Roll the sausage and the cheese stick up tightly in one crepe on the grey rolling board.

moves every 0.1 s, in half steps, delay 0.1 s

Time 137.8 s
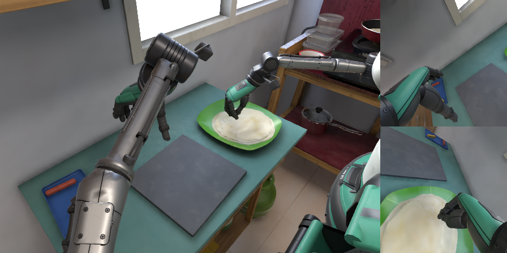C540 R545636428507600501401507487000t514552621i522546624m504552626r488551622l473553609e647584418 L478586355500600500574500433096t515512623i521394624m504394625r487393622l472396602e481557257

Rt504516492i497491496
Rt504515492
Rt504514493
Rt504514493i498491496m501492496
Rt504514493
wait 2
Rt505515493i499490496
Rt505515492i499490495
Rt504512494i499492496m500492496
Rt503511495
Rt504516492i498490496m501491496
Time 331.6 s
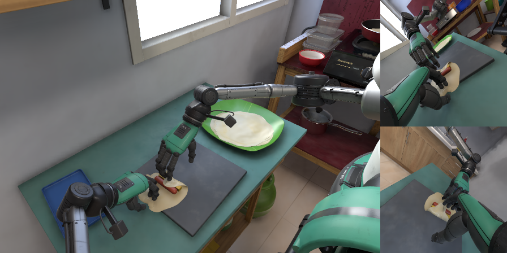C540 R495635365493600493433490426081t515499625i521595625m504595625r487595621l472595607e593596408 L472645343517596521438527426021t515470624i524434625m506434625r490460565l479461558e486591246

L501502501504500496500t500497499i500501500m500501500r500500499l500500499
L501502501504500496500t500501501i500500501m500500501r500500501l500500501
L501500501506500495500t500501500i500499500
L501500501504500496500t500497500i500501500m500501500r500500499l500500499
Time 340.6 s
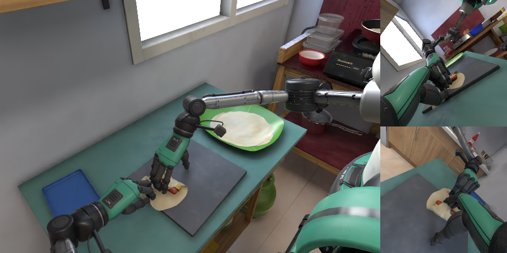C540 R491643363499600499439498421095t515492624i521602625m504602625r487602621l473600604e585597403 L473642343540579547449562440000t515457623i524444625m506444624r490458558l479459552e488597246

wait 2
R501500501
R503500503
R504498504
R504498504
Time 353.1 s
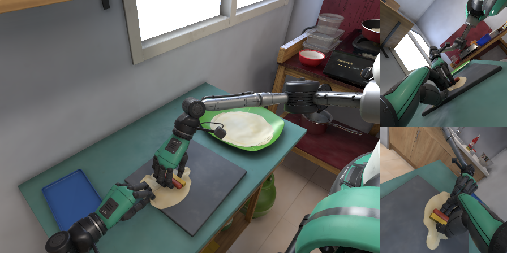C540 R491643360498600498440497420027t515525624i521567625m504567625r488566622l472563610e585598402 L473642343550564559458577451000t515457623i524444625m506444624r490458558l479459552e493609250

R500494500
R500494500
R500494500
R501496499
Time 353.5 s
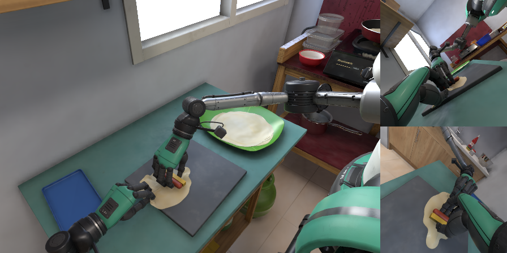C540 R491643360498600498440497420027t515525624i521567625m504567625r488566622l472563610e585597402 L473642343550564559458577451000t515457623i524444625m506444624r490458558l479459552e493609250

Re498492504
hold
R500498500
hold
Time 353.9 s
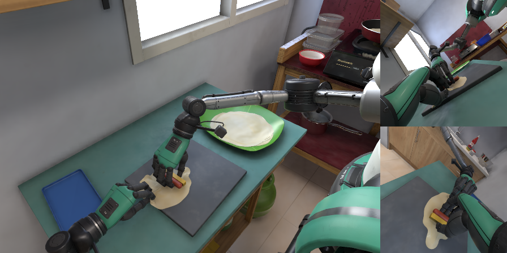C540 R491642360497600498440497420027t515525624i521567625m504567625r488566622l472563610e585596403 L473642343550564559458577451000t515457623i524444625m506444624r490458558l479459552e493609250

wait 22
R499498499
R497498497
R496498496500502500500
R495498491
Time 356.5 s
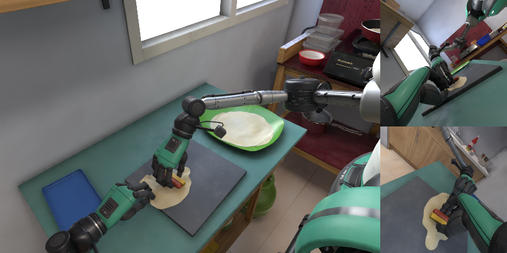C540 R491642360498600497440497420027t515525624i521567625m504567625r488566622l472563610e585596402 L473642343550564559458577451000t515457623i524444625m506444624r490458558l479459552e493609250

R494496490501504499500
R494498490
R491498490500504500500
R489500488
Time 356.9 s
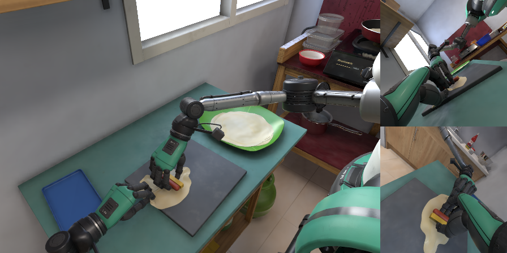C540 R489642358498600498438497421027t515525624i521567625m504567625r488566622l472563610e583596401 L473642343550564559458577451000t515457623i524444625m506444624r490458558l479459552e493609250

R489500488500502500500
R492500491500502500500
R496500496
R499502499500502500500
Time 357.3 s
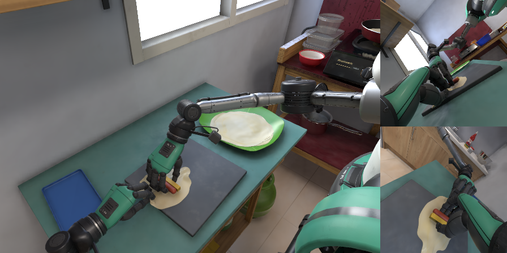C540 R487642355498600498437497423027t515525624i521567625m504567625r488566622l472563610e581596400 L473642343550564559458577451000t515457623i524444625m506444624r490458558l479459552e493609250

R500504500
R500506500 Lt501499500
Lt501501500i500501500m500498500r500500501l500501501
Ll500501502
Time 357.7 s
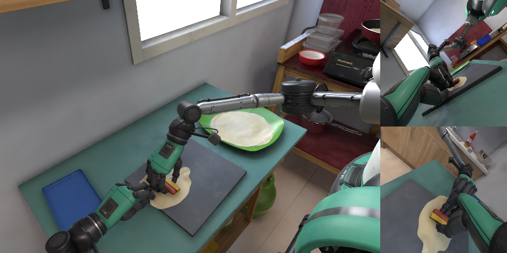C540 R487643356498600498436497423027t515525624i521567625m504567625r488566622l472563610e581596399 L473642343549564559459577451000t515457623i524444625m506445624r490458558l479459552e493609250

Lr500501502
hold
hold
Ll500500501
Lr500500501
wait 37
R501500499
hold
R501502501
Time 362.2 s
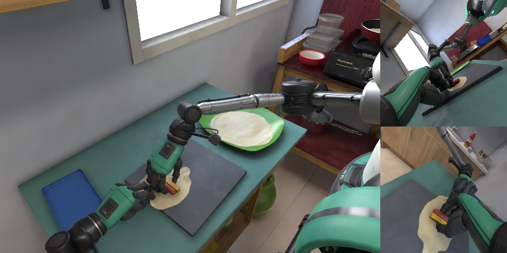C540 R487643355498600498436497423027t515525624i521567625m504567625r488566622l472563610e581596399 L473642343550564559459577451000t515458623i524445625m506445623r490459561l478460555e493609250

R503502503
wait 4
Rt500503499i500498499
Rt500501500i500499500
Rt500499500i500501500m500501500r500501500l500501500
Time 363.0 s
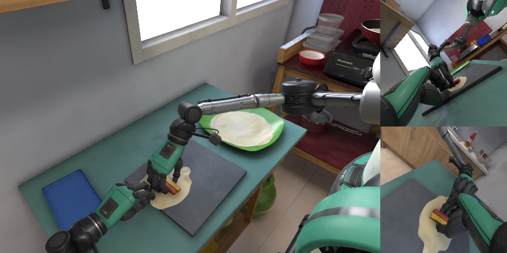C540 R487643356498600498436497423028t515524624i521567625m504567625r488566622l472563610e582597400 L473642343550564559459577451000t515458623i524445625m506444624r490459561l478460555e493609250

Rt500499500i500502500m500502500r500502500l500502500
Rt500498500i500502500m500503500r500503500l500503500
Rt500498500i500502500m500503500r500503500l500503500
Rm500503500 Lt499503502i500501501m500500502r500501506l501501505
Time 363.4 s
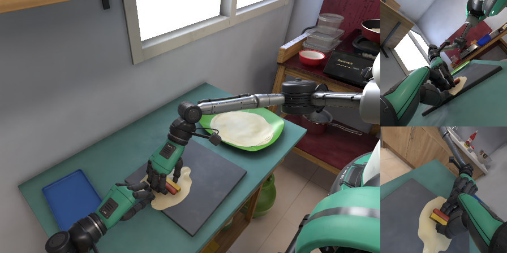C540 R487643356498600498436497423031t515523624i521569625m504568625r488568622l472566610e582597400 L473642343550564559459577451000t516458623i524445625m506444624r490459561l478460555e493609250

Ri500501500 Lt499501502i500503501m500502502
Rm500502500 Lt500499501i500504500m500502501
Rt500499500m500502500 Lt500496500i500504499m500504500
Lt501496499i499503499m500502499r500500499
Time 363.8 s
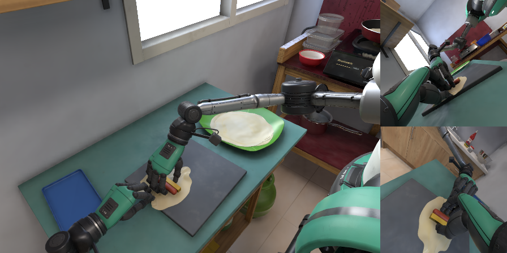C540 R487643356498600498436497423034t515522624i521570625m504571625r488570622l472567610e582597400 L473642343550564559459577451000t515459624i524448625m506447625r490460566l479461560e493609250

Rt500499500i500501500m500500501r500501500l500501500 Lt501493498i499504499m500503499r500500497l500500497
Rr500502500l500506500 Li499504499
R500496500i500501500r500502500l500507500 Lt501494498m500502499r500500497
R500484500 Lt501494498m500502499r500500497l500500498
R501472501t500499500i500502500m500502500r500502500l500503499 Li499504499r500500497l500500498
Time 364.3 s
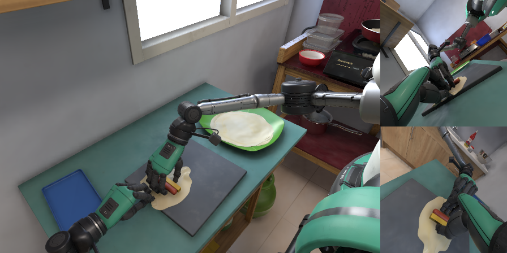C540 R487643356499600498436497423035t515521624i521571625m504571626r488571622l472572610e582597400 L473642343550564559458577451000t515457624i524449626m506448625r490460563l479461557e493609250

R504468504500500503500 Lr500500497l500499498
R511468512497502503500t500498500i500503500m500503500r500503500l500503500 Lt501494498r500500497l500499498
R525474531494504505500t500496500i500504500m500504500r500504500l500504500 Lt501493498i499504498m500503499r500499498l500499498
R538482549491504508500t500497500i500503500m500503500 Ll500499498
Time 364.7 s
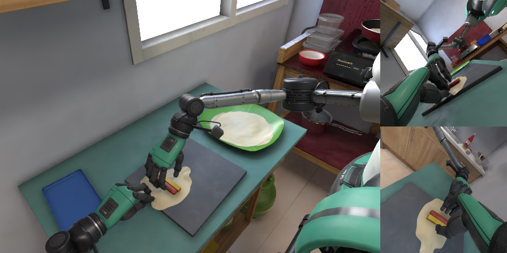C540 R488637357497600497436496423038t515520624i521573625m504573626r488574622l472576609e583595402 L473642343550564559459577451000t515457624i524449626m506448625r491460559l479460554e493609250

R545488554490502506500t500495500i500505500m500505500r500505500l501505500 Lr499499499
R544492552491502505500t500498500i500502500m500502500r500502500l501502500e560504532 Lr499499499
R542496551493502507500t500495500i500505500m500505500r500505500l500505500
R540498548493502507500t500497500i500502500m500502500r500502500l500502500 Lr500499499
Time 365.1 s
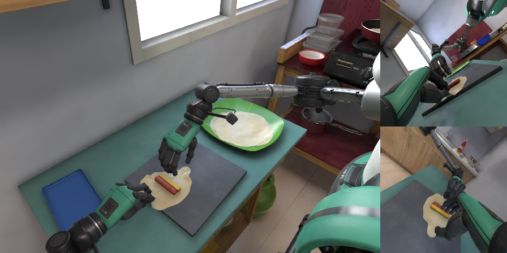C540 R496634366492599491435488425047t515516624i521578625m504578626r488578622l472581609e596597409 L473642343550564559459577451000t515457624i524449625m506448625r490459558l478459552e493609250

R540500545493502504500t500494500i500505500m500505500r500505500l500503500
R536498540494500502500t500498500i500502500m500502500r500502500
R527500530496500504500t501496500i500504500m500504500r500504500l501502500
R517500519
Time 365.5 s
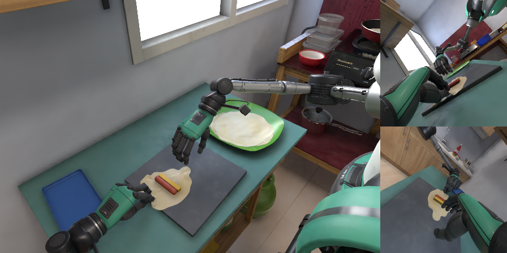C540 R505634377487598486434481427057t514511624i521583625m504583626r488583622l472585609e607598413 L473642343550564559459577451000t515457624i524449625m506448625r490458557l478459552e494609250

R508500509l500501500
R503500503t500499500l499502500
hold
Rl500501500
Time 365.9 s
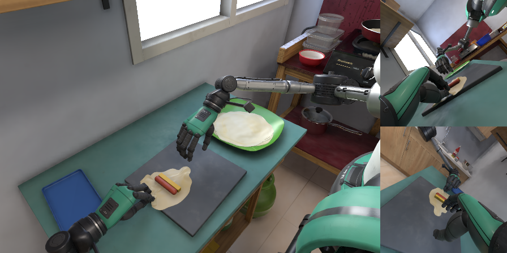C540 R508634379486598485434479427062t515508624i521585625m504585626r488586622l472588609e610599414 L473642343550564559459577451000t515457624i524449625m506448625r490458557l478459552e494608250

Lt501495498i499503499m500502499
L500498500497500503500t501494498i499504499
L501496501494500505500r500500501
L501494501490500509500t500497499i499501499m500501499r500500502l500500502e499496493
L503494503485500510500t500501500i500498500m500499500r500503504l501502503
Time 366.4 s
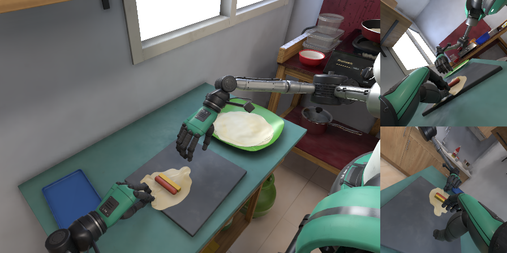C540 R507634379486598485434480427063t515508624i521585625m504585626r488586622l473588609e610599414 L473642343548566557457575450000t515457624i524450626m506448625r490458557l478459552e493608249

L503494503484500512500t500506500i500493500m500495500r500501505l501502506
L501494501484500515500t500504500i500497500m500497500
L500494503484500515500t500506500i500495500m500495500r500500502l500500504
L501494504484500515500r500500502
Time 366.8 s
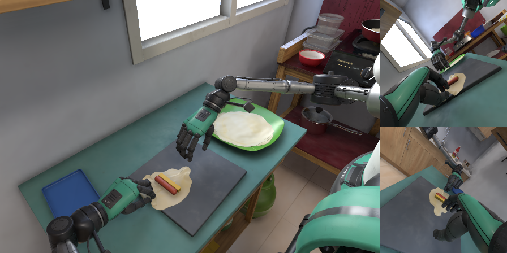C540 R507634379486598485434480427063t515508624i521585625m504585626r488586622l473588609e610599414 L473641344541578548450563441002t515461624i524445626m507445625r490459563l479461558e492605247

L503496503484500515500t500504500i500496500m500497500r500500502l500500501
L503496503482500513500t500503500i500497500m500497500r500500502
L501496501482500513500
L501496501484500515500t500503500i500498500m500497500
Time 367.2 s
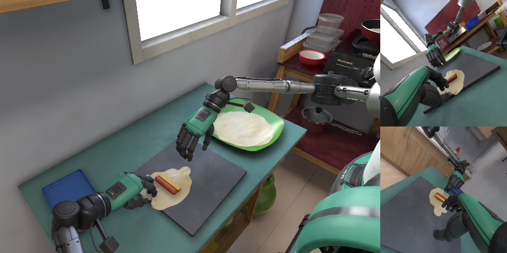C540 R508634379486598485434480427063t515508624i521585625m504585626r488586622l473588609e610599414 L473640344532587537444549433011t515466624i524440625m507440625r490459565l479461560e491602246

L503496503484500515500t500502500i500498500
L501498501484500515500t500503500i500497500m500497500
L501508499487500512500t500504500i500496500m500496500
L501516499490500509500e496490501
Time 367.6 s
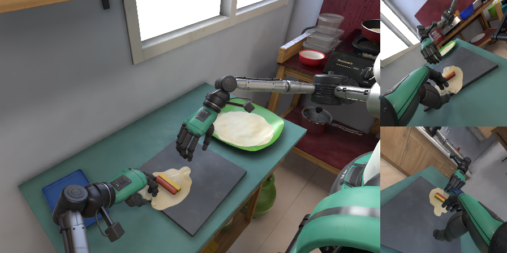C540 R508634379486598485434480427063t515508624i521585625m504585626r488586622l473588609e610599414 L473641344522594526439534428017t515469624i524437625m507437625r490460566l479461560e489598246

L500520500494500505500
L501518501t501500500i500501500m500501500
L503514503501500499500i500501500
L501504501503500497500t500498500i500502500m500502500
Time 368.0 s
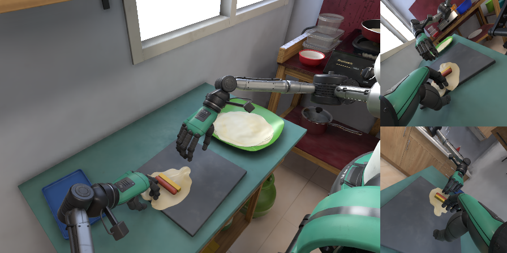C540 R508634379486598485434480427063t515508624i521585625m504585626r488586622l473588609e610599414 L473645344519596523438530427021t515472624i524436625m507435625r490460566l479461560e489598247

L503502500504500496500t500496500m500501500l500500499
L504502502504500496500t500494499i499503499m500502500r500500497l500500497
L503500503504500496500t500499500i500501500m500500501r500500501l501500500
L503500503504500496500t500497499i500503499m500502500r500500499l501500500
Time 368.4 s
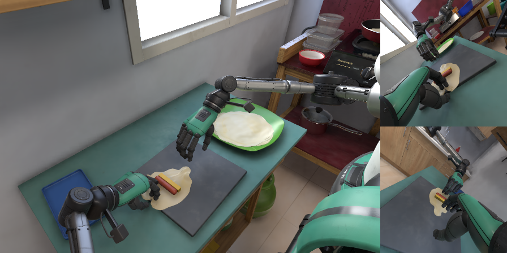C540 R508634379486598485434480427063t515508624i521585625m504585626r488586622l473588609e610599414 L474645344522594526439534428014t515467624i523438625m507437624r490460564l479461558e489599247

L501500501504500496500t500500501i500501501m500501501r500500502l500500502
L501500501t500499500i499500500m500501500r500500501l500500501
L501500501501500499500t500495499i500502499m500503499r500500498l500500498
Lt500501500i500501500m500501500r500500501l500501500
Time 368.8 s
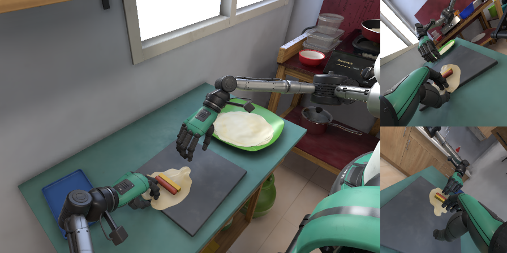C540 R508634379486598485434480427063t515508624i521585625m504585626r488586622l473588609e610599414 L474645345524593528440537429012t515466624i523439625m506439625r490460566l479461560e489600247

Lt500502501r500500501l500500501
hold
Li500499500m500499501
hold
L499500499499500501500t500502500i500498500m500498501
L499498499497500503500
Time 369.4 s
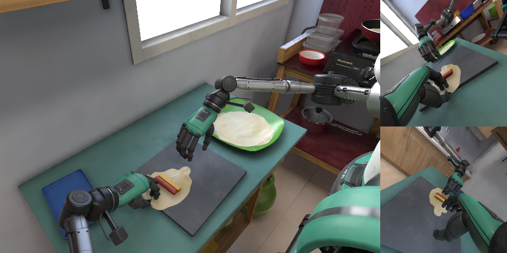C540 R508634379486598485434480427063t515508624i521585625m504585626r488586622l473588609e610599414 L474645345524593528440537429013t515467625i523439625m507439625r490460566l479461560e489600247

L499496499497500503500t500503500i500497500m499497501
L497496500497500503500m499496500
L497496500497500503500t500502500i500498500m500497500
L497498500496500504500t500502500i500498500
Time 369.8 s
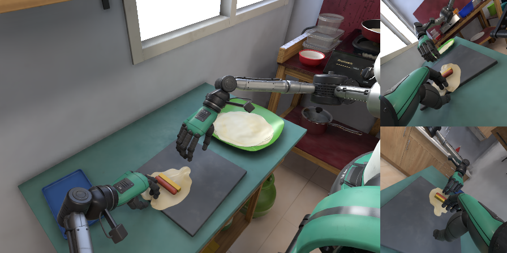C540 R507634379486598485434480427063t515508624i521585625m504585626r488586622l473588609e610599414 L473644345522594526439534428019t515470625i523436625m506435626r490460566l479461560e489599247

L494498502
L490498506
L485500510t500501500i500499500
L485500510499500501500
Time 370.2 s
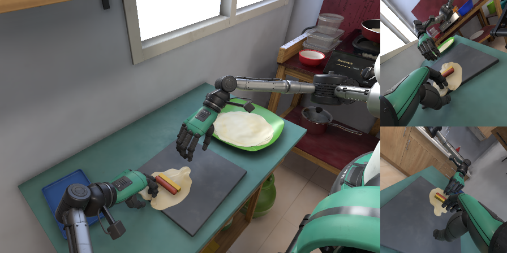C540 R508634379486598485434480427063t515508624i521585625m504585626r488586622l473588609e610599414 L472644345521595525439532428022t515472625i523435625m506435626r490460566l479461560e489599248

L488500508
L494500505497500503500
L497502503496500504500
L499502501
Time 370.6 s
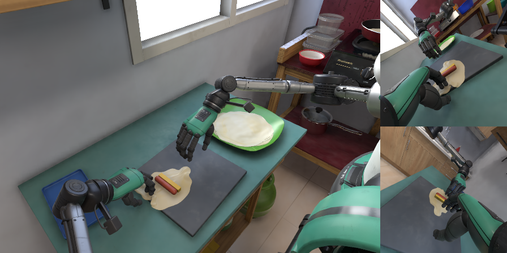C540 R507634379486598485434480427063t515508624i521585625m504585626r488586622l473588609e610599414 L470645347520595523438531427023t515472625i523434625m506435626r490460566l479461560e488599251

L501502501499500501500
L500502500499500501500m500500499
L500502500
hold
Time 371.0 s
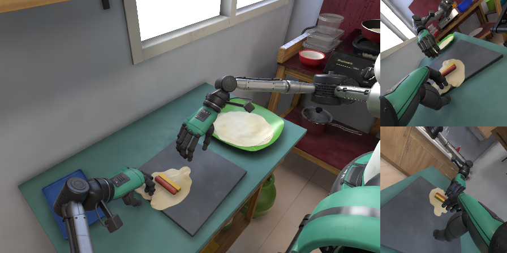C540 R508634379486598485434480427063t515508624i521585625m504585626r488586622l473588609e610599414 L469645347518596521438528427023t515472625i523434625m506434625r490460566l479461560e488599252

hold
L503500500503500497500t500499500m500499500
L503502500504500496500t501494499i500502500m500501500r500500499l500500499
L501500501507500493500t500497500r500501500
L501500501510500491500t500495500i500505500m500504501r500501500
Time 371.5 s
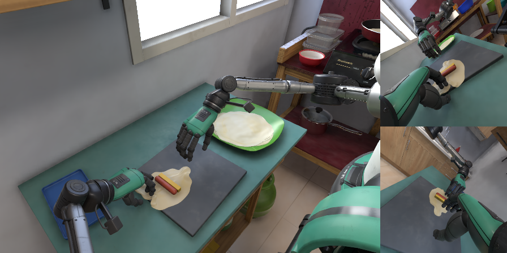C540 R508634379486598485434480427063t515508624i521585625m504585626r488586622l473588609e610599414 L470645347520595523438530427021t515471624i523434625m506434625r490460566l479461560e488599252

L501502499513500488500i500505500r500500501
L500502497515500490500t500496500i500505500m500505500r500499500
L500502497512500492500t500499500i500501500m500501500
Lt500495499i500503499m500503499r500500499
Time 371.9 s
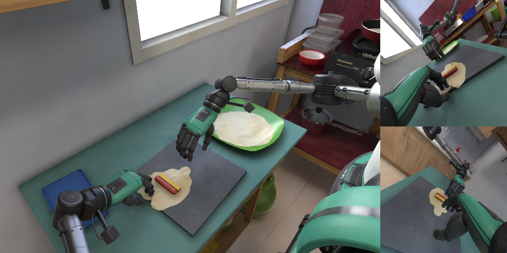C540 R508634379486598485434480427063t515508624i521585625m504585626r488586622l473588609e610599414 L470645348527590533441543431011t515465624i524440626m506439625r490460566l479461559e489602252

L501498499496500501500t500493498i500504499m500504499r500500497l500500497
L501496501488500508500l501500497
L501496501485500513500t500496499m500503499r500500497
L503496503485500513500i499502499r500500497l501499498e489480499
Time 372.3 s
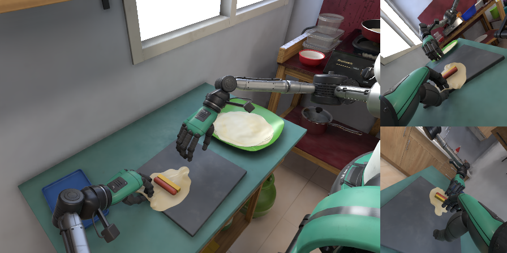C540 R508634379486598485434480427063t515508624i521585625m504585626r488586622l473588609e610599414 L470645348525592529440538429002t515460623i524443625m506442625r490460563l479461557e489602252

L503496503485500513500t500497499l500500498
L503494503485500513500r500500497l500500498
L501494501485500510500r500500497l500499498
L503496503485500510500i500502500r500499498
